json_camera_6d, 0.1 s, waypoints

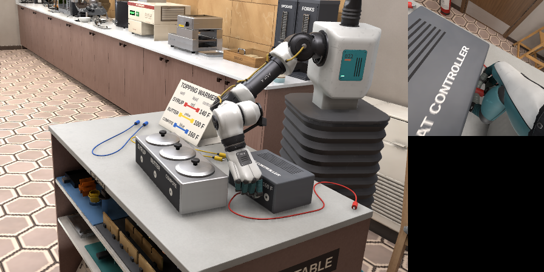R 127 164 1290, 3 84 53, 44 47 -76, 2, tips 16 34 106, 19 58 107, 7 45 63, -10 43 56, -22 42 51. Base. Camera 600, 5 -94 -33
{"arm": {"position": [0.127, 0.164, 1.290], "rotation": [0.897, -0.256, 0.360, 0.441, 0.471, -0.764], "gripper": 0.002, "thumb": [0.016, 0.034, 0.106], "index": [0.019, 0.058, 0.107], "middle": [0.007, 0.045, 0.063], "ring": [-0.010, 0.043, 0.056], "little": [-0.022, 0.042, 0.051]}, "base": [0.000, 0.000, 0.000]}

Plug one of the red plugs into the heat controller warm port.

{"arm": {"position": [0.131, 0.164, 1.292], "rotation": [0.894, -0.259, 0.367, 0.448, 0.469, -0.761], "gripper": 0.001, "thumb": [0.020, 0.041, 0.103], "index": [0.020, 0.049, 0.103], "middle": [0.007, 0.045, 0.064], "ring": [-0.010, 0.043, 0.057], "little": [-0.022, 0.042, 0.051]}, "base": [0.000, 0.000, 0.000]}
